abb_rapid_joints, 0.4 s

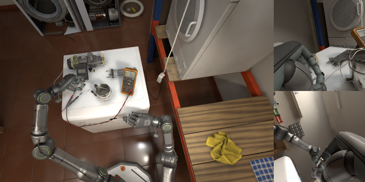R joints 100 -7 59 110 -68 -65, 489 314 62, -17 91 -39, -60 22 77, 0, tips 18 46 148, 19 66 148, 8 54 75, -12 51 67, -26 49 60. L joints 20 127 61 147 -63 0, 503 667 83, 49 -37 -79, -87 -25 -42, 0, tips 22 -46 131, 23 -59 126, 8 -54 75, -12 -51 66, -26 -50 60. Torso joints 81. Camera 372 153 965, 31 22 -93, 59 -81 1
T_ROB_R: MoveAbsJ [99.8,-6.5,58.7,109.6,-68.1,-64.9], vmax, fine, tool0;
T_ROB_R: g_MoveTo 0.0;
T_ROB_R: Set_thumb [18.3,45.9,147.6];
T_ROB_R: Set_index [19.3,66.3,148.5];
T_ROB_R: Set_middle [7.9,53.7,75.0];
T_ROB_R: Set_ring [-12.1,51.5,66.6];
T_ROB_R: Set_little [-26.1,49.3,60.4];
T_ROB_L: MoveAbsJ [19.5,126.8,61.2,146.9,-63.0,0.3], vmax, fine, tool0;
T_ROB_L: g_MoveTo 0.0;
T_ROB_L: Set_thumb [22.2,-46.1,131.2];
T_ROB_L: Set_index [23.4,-59.4,125.5];
T_ROB_L: Set_middle [7.8,-54.0,75.0];
T_ROB_L: Set_ring [-12.4,-50.8,66.3];
T_ROB_L: Set_little [-26.3,-49.5,60.3];
Set_torso [81.2];

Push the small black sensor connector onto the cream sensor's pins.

T_ROB_R: g_MoveTo 0.1;
T_ROB_R: Set_thumb [23.7,82.3,130.4];
T_ROB_R: Set_index [27.1,29.9,127.7];
T_ROB_R: Set_middle [7.8,53.4,75.1];
T_ROB_R: Set_ring [-12.2,51.7,66.2];
T_ROB_R: Set_little [-25.7,49.3,60.5];
T_ROB_L: MoveAbsJ [18.5,130.9,64.4,145.8,-72.2,-8.9], vmax, fine, tool0;
T_ROB_L: g_MoveTo 0.1;
T_ROB_L: Set_thumb [24.4,-72.8,111.6];
T_ROB_L: Set_index [26.7,-44.6,116.9];
T_ROB_L: Set_ring [-12.6,-51.1,66.1];
T_ROB_L: Set_little [-25.8,-49.5,60.1];
